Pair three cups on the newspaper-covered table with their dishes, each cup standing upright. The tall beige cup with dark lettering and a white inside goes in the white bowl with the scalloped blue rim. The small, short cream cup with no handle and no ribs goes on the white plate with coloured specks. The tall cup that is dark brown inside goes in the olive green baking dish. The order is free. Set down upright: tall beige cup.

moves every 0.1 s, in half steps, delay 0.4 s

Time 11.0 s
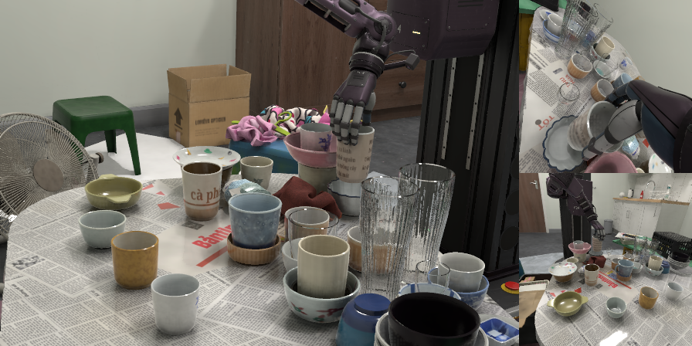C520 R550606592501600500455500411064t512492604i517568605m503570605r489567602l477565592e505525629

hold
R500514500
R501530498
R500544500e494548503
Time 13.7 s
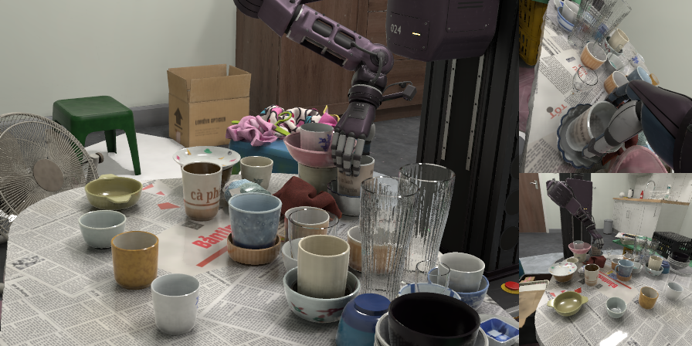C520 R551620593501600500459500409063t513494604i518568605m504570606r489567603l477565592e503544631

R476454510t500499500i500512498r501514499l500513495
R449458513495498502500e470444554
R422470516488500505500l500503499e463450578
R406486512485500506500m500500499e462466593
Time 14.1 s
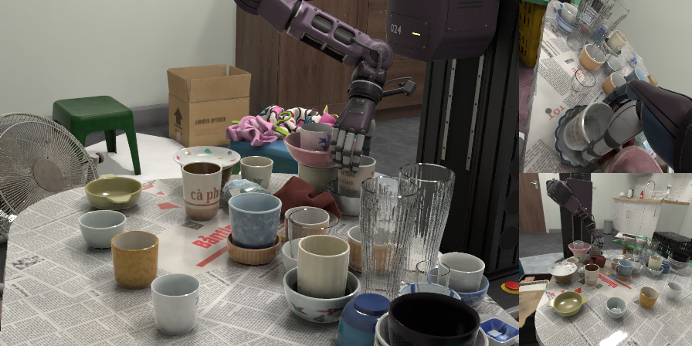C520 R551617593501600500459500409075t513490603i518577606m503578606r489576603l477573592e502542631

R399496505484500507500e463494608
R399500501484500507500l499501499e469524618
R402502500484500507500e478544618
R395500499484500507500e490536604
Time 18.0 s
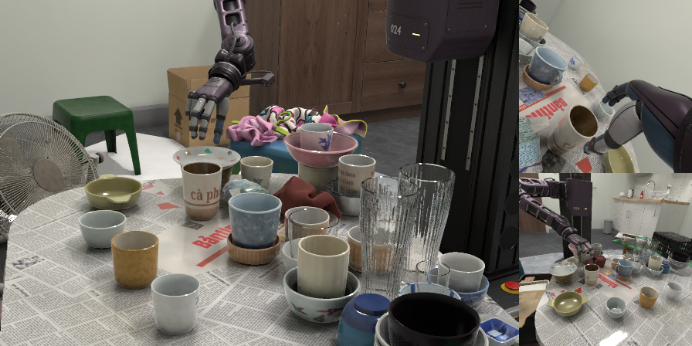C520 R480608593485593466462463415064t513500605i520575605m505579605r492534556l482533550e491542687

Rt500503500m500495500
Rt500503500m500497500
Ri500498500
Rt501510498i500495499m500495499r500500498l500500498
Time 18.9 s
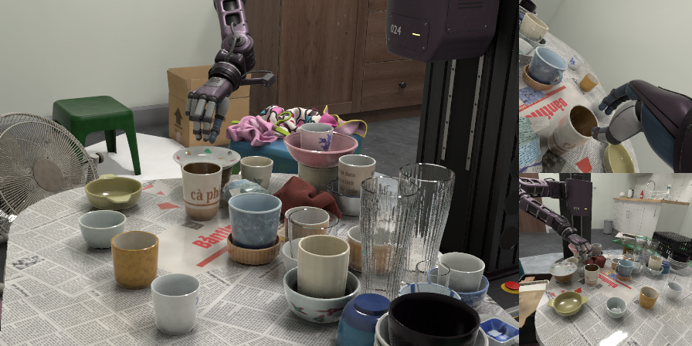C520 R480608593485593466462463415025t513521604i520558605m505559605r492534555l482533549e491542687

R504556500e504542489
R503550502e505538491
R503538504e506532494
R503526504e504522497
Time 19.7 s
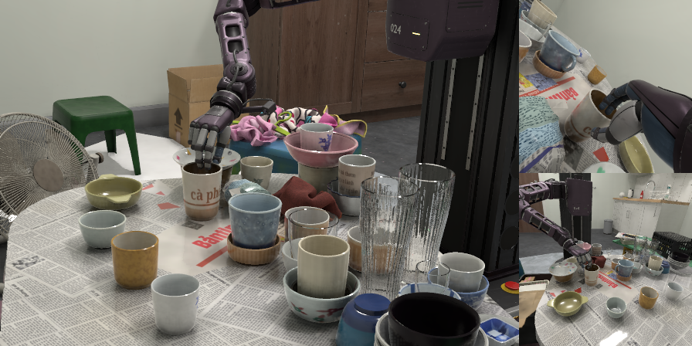C520 R481622593485593466462463415030t513518605i520561605m505560605r492534556l482532550e492553685

hold
Rt500506500i500495500m500495500
hold
Rt500506500i500495500m500495500
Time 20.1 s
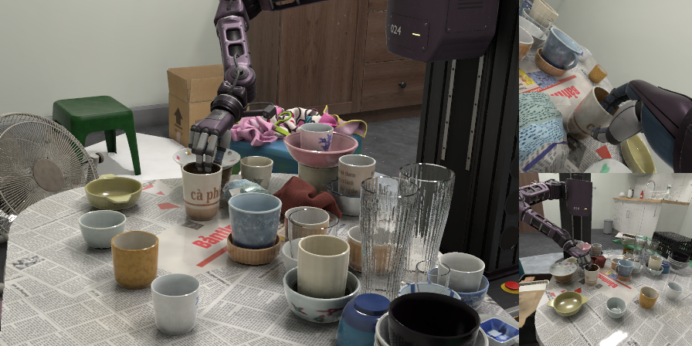C520 R481624593485593466462463415030t513518605i520561605m505560605r492534556l482532550e492555685

Rt500505500i500495500m500495500
Rt500505500i500495500m500495500
Rt500505500i500495500m500495500
Rt500505500i500495500m500495500
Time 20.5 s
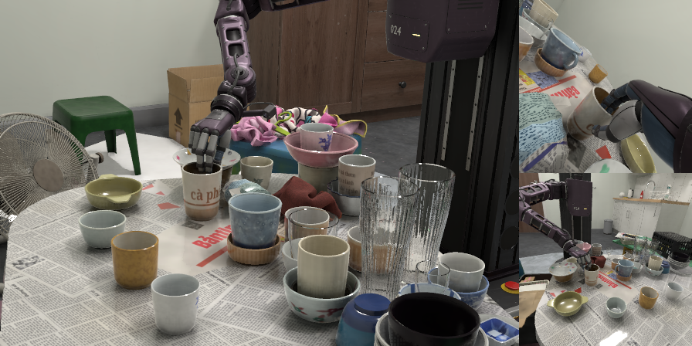C520 R481624593485593466462463415021t513523605i520557605m505556605r492534556l482532550e492555685

Rt500505500i500495500m500495500
Rt500505500i500494500m500495500
Rt500506500i500494500m500500499
Rt500502499m500499499
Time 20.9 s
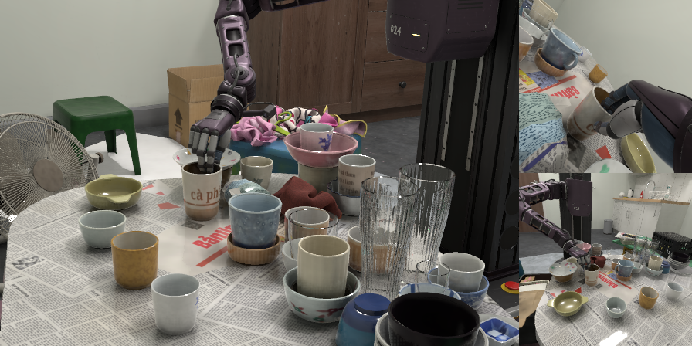C520 R481624593485593466462463415010t513528605i520551605m505551605r492534556l482532550e492555685

Rt501510496i499496498m499495498r500500499l501501499
Rt502517492i497492496m499490496r500500497l501501498
Rt502520491i497491495m499490495
Rm499490495l501500498
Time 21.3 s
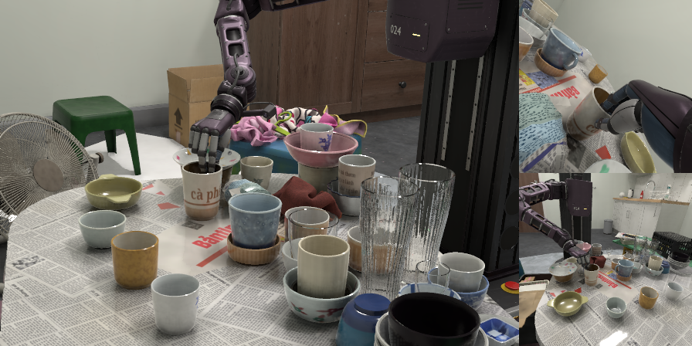C520 R481624593485593466462463415002t513532605i521546606m506548605r492534556l482532550e492555685

Rr500500498l500500498
Rt503515494i499492496m500492496r500500498
Ri499492497r500500498l500500498
Rr500500498
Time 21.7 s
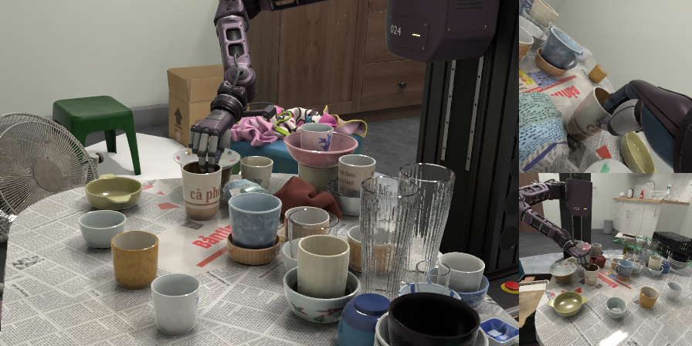C520 R481624593485593466462463415000t512534604i519546605m505547605r492534553l482533548e492555685

R499496502r500500498l500501498
R497492501
R489482503498502499500t502514494r500501498l500501498
R476472505
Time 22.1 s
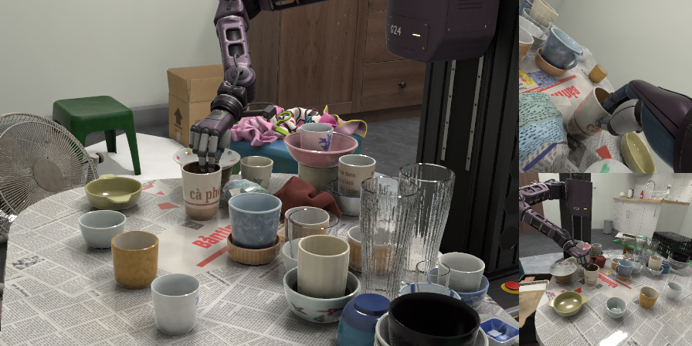C520 R481624593485593466462463415000t513534604i520546605m506547605r492534551l482533546e492555685

R461462508499506502500
R450458511499514502500t502517493i498490496m499491496r500501499l500501499
R438458516500522500500t502519492i498489495m498490495
R427464521500526500500t502521491i497488495m498489495e496462495
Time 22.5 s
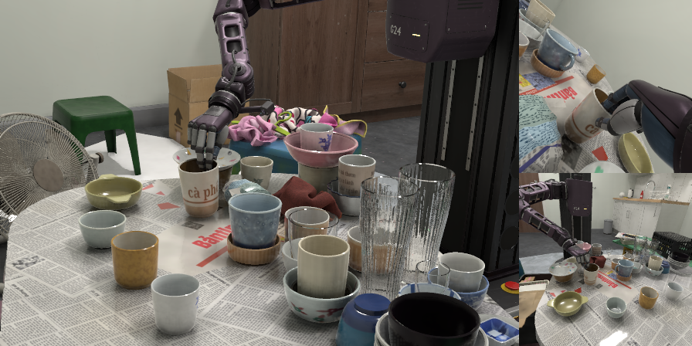C520 R480621594486593466461463415000t513534604i520547605m506547605r492534549l482534544e492554685

R416472524500530500500r499501499e497470494
R408480524500530500500e496482486
R411494524499528502500e496494482
R426504518499524502500
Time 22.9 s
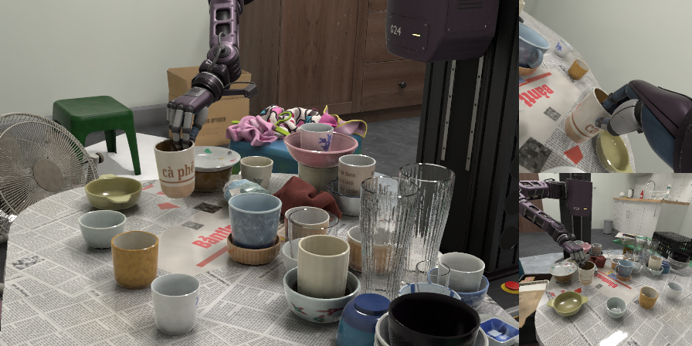C520 R467612596481593468452463421000t513534604i521546605m505547605r492535548l482535543e491547687

R448512512499518502500
R466514508499512502500
R482510504500508500500
R495504502
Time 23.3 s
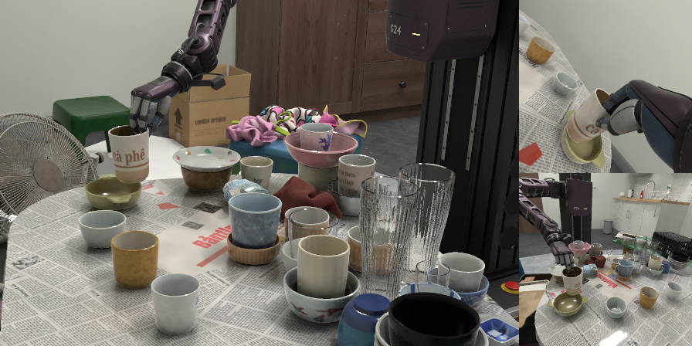C520 R448610601475593473436463433000t512534604i519547605m504546605r491536547l482535543e491542685

R501502503499500502500
hold
hold
hold
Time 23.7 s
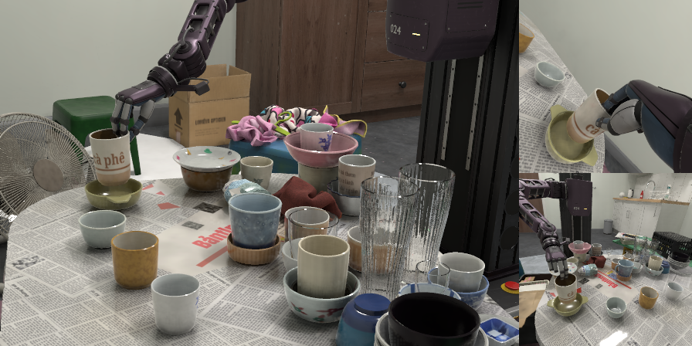C520 R441612602473593475430463438000t512534604i519546605m504546605r491536547l482535543e490544682

R502502501
R502508501
R502512501501500503500
R502512501
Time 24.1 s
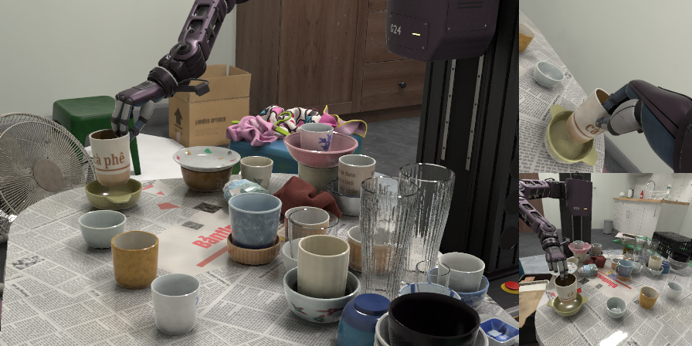C520 R441612602473593475431463438000t512534604i519546605m504546605r491536547l482535543e490545682

R502510501
R502510501499500502500
R502510501501500503500
R502510501501500503500
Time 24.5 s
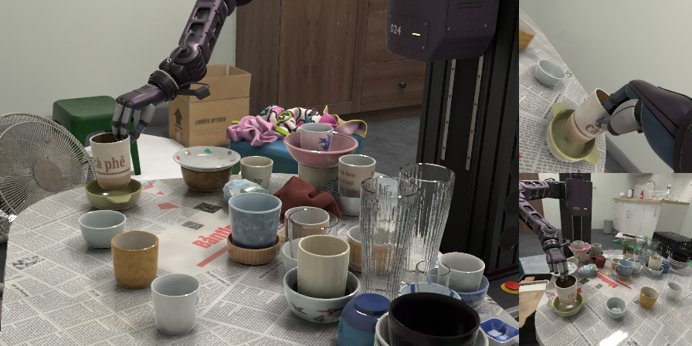C520 R441614602472593475431463438000t512534604i519546605m504546605r491536547l482535543e490546682

R502510501
R502510501499500502500t502520491i498487494
R502510501
R502510501501500503500
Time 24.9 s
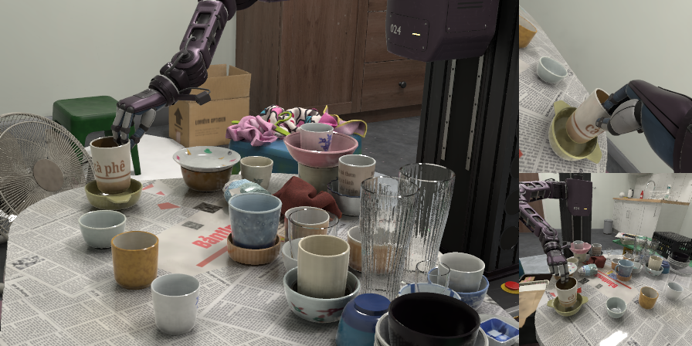C520 R441616602471592476432462438000t512534604i519546605m504546605r491536547l482535543e491548681

R503510502501500503500
R503510502
R502508501499500502500
R502508501
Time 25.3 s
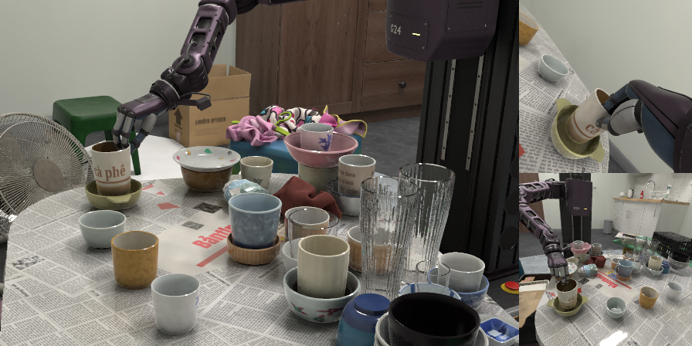C520 R441618602470592476432461438000t512534604i518546605m504546605r491536547l482535543e491550681

R501510503
R501512503
R502512501
R502510501
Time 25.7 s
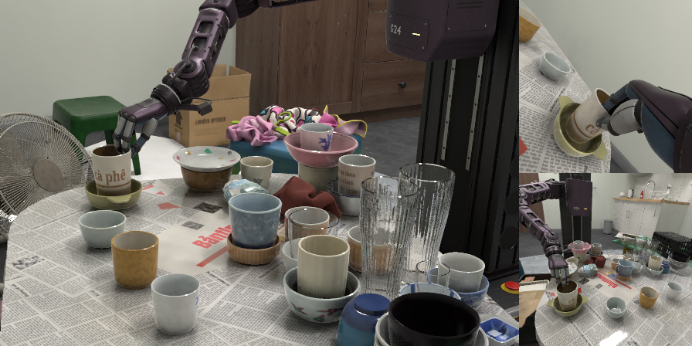C520 R442620602469592476432461438000t512534604i518546605m504546605r491536547l482535543e491552681

R501500503
Rt501519491
hold
hold
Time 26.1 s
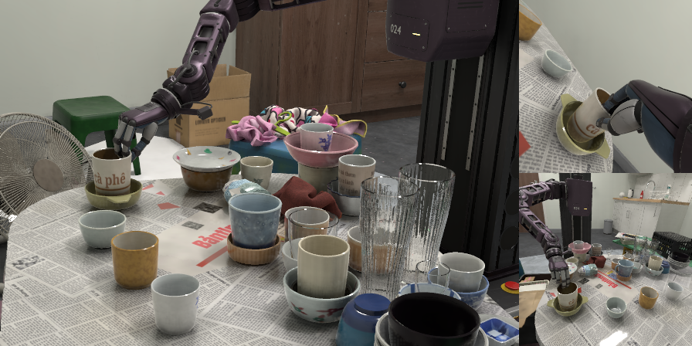C520 R442622602468592476433460438000t512534604i518546605m504546605r491536547l482535543e492554680

hold
hold
R502500501t501514495i500491497m501492496
R502498501t500504499i500497499m500498499
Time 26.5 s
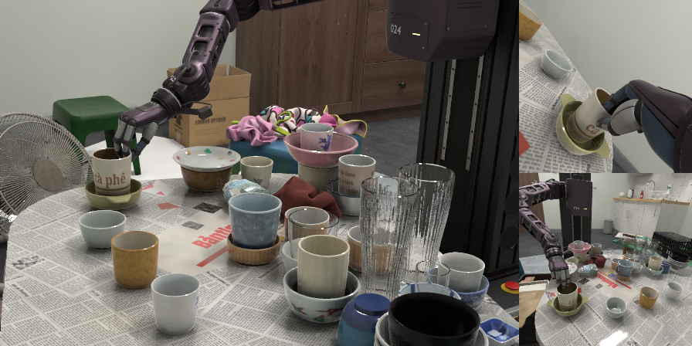C520 R442622602469592476433461438000t511534604i518546605m504546605r491536547l482535543e492554681

R502496501t500499500i500501500m499501500
R502494501t500497500i499504500m499503500
R502488501t500495500i499506500m499505500
R503480502t501485499i500515499m500515499r500498502l500500502
R512466507t501484499i501511500m501512500r500498505l500498504
R524458514t501489500r500499504l501497504
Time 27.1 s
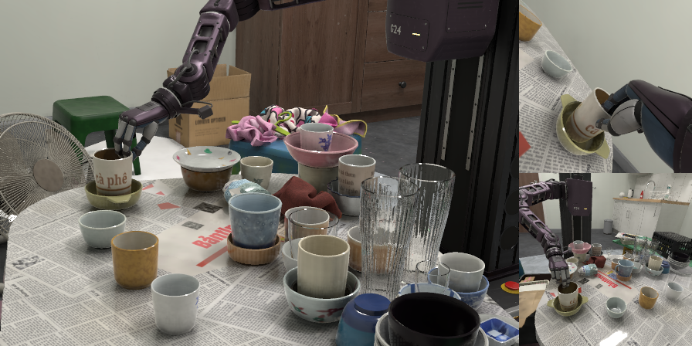C520 R442622602469592476433461438002t511532604i519547605m504547606r491536547l482535543e492554681

R546462524500494500500t501497500i501502500r500500503l501498504
R569474532501486498500i501500500m501500500r500500502l500500502e506474551
R588490540499482497500t500502500i501500500l500500502e512484557
R596506542499482497500r500500502
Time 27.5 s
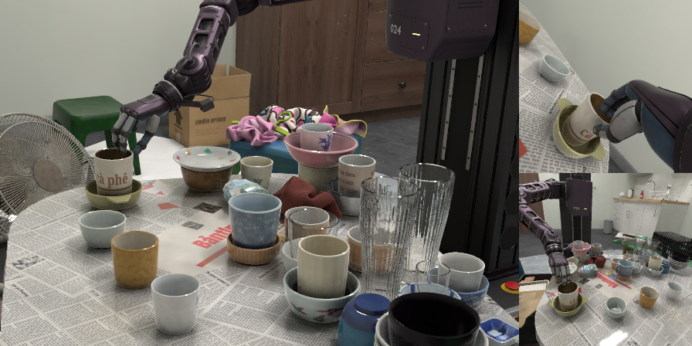C520 R443617602468592476433461438026t512520604i518559605m504559605r491534549l481535545e491550682

R603514541499482497500
R602518539499480497500r500500502l500500501
R597518536499480497500e519510547
R592520540500480496500e520506543
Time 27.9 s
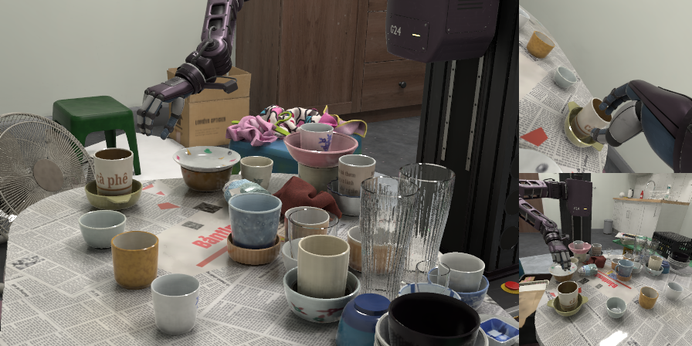C520 R457611608471592474438461432031t513517604i520560605m505561605r491534553l482533548e493545694

R593522543500480496500r500500501
R595526544499480497500
R584526538499482497500
R574524532499484497500
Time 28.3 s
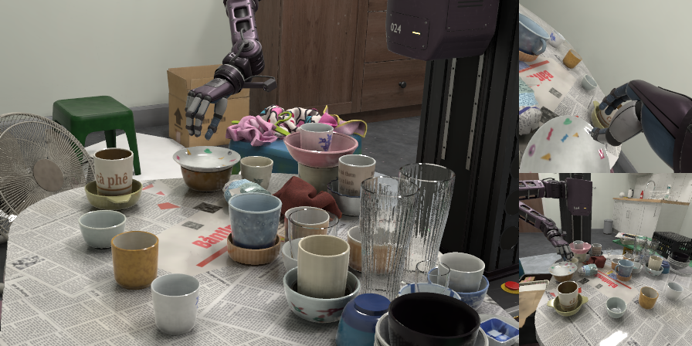C520 R479613616476592470447461425030t512518604i520560605m505561605r491534555l482533550e497548706

R554518523499488497500e513506514
R532512513
R515508506501496498500
R505504503
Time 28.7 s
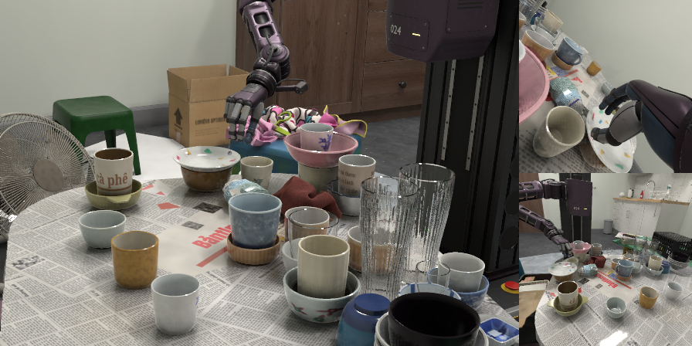C520 R498618625482593467457462418030t512518604i520560605m505561605r491534555l482533550e503552716

hold
hold
R501510503
R501522503
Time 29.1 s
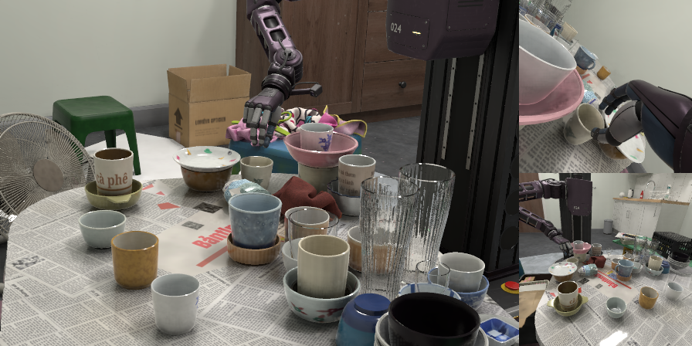C520 R507621628485593466462463415030t512518604i520560605m505561605r491534555l482533550e505553718

R500534500
R501542498
R502540501
R501532503
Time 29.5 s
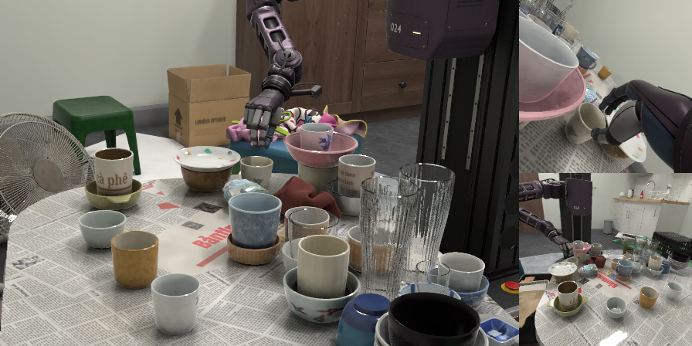C520 R507622628486593466462463415030t512518604i520560605m505561605r491534555l482533550e506553718

R501524503
R501516503
R501510503
R499504502
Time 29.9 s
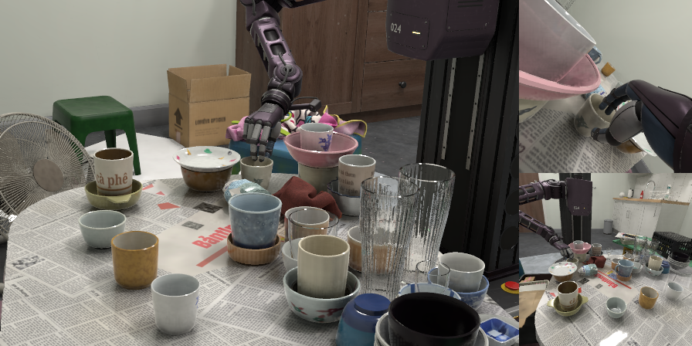C520 R507630628486593466462463415030t512518604i520560605m505561605r491534555l482533550e505558716

hold
hold
Rt500504500i500495500m500495500
hold
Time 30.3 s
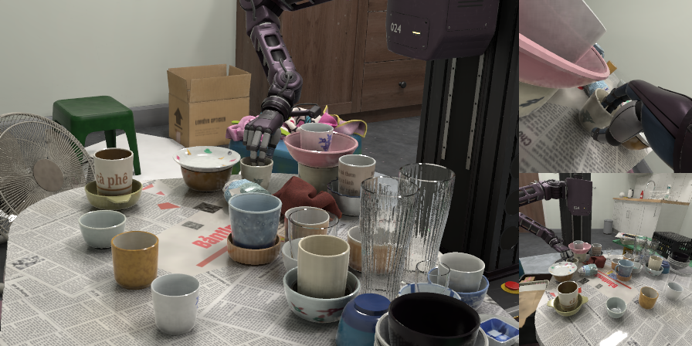C520 R507633628486593466462463415030t512518604i520560605m505561605r491534555l482533550e506560715

Ri500495500m500495500
Rt500503500i500495500m500495500
Rt500503500i500495500m500495500
Rt500503500i500495500m500495500
Rt500503500i500495500m500494500
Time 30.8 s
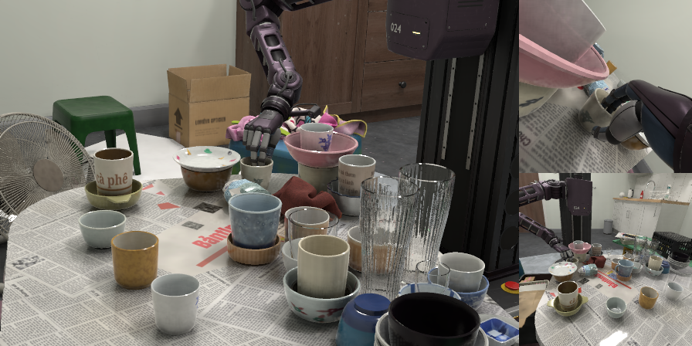C520 R507632628486593466462463415023t512521604i520556605m505556605r491534555l482533550e506560715

Rt500504500i500495500m500494500
Ri500495500m500494500
Rt500504500i500494500m500499499
Rt500504500i500495499
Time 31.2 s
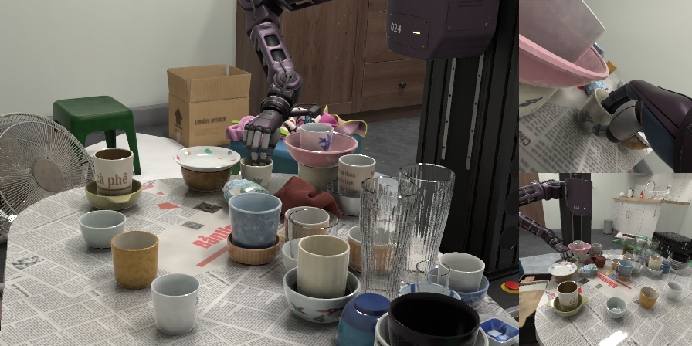C520 R507632628486593466462463415014t513524604i520551605m505551606r491534555l482533550e506560715

Rt500504500i500496499
Rt500504500i500499499
Rt500505498i499497499m500498499
Rt501510496i498494498m500495498r500500498l501501498
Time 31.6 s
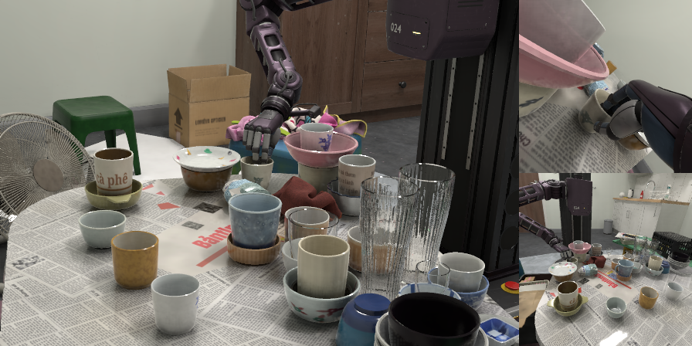C520 R507632628486593466462463415004t513528604i520545606m505546605r491534555l482533550e506560715

Rt502515494i497491497m499492497
Rr500500497
Ri498491497l500500498
Rr500500498
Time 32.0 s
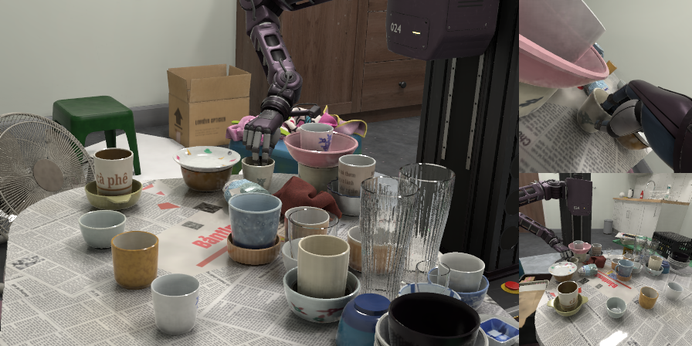C520 R507632628486593466462463415002t513530604i520544605m505547605r491534555l482533550e506560715

Rr500500498l500500498
Rr500500498l500500498
hold
Rr500500498l500501498
hold
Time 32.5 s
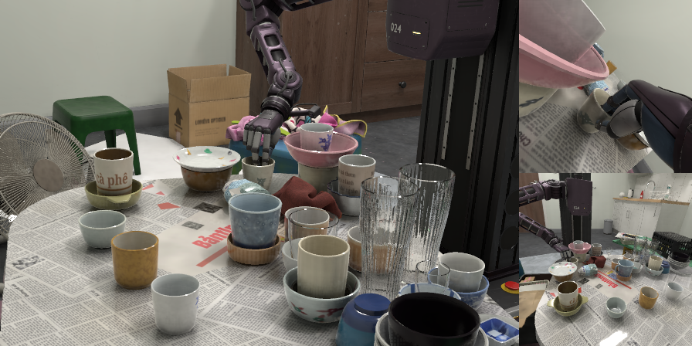C520 R507632628486593466462463415000t512531604i521542606m504545605r491534552l482534547e506560715

R499502502
Rr500501498l500501499
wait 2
R501494498
R504486493e491492492
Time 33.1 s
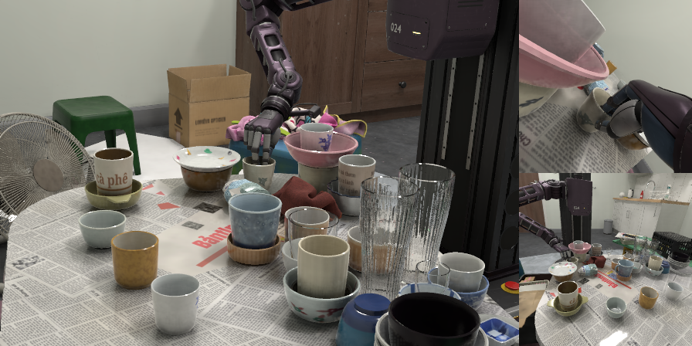C520 R507632628486593466462463415000t512531604i521542605m504545605r491534549l482535544e506560715

R508474486e486488488
R507462479499502502500e485486485
R507448467499506502500
R505440459500508500500
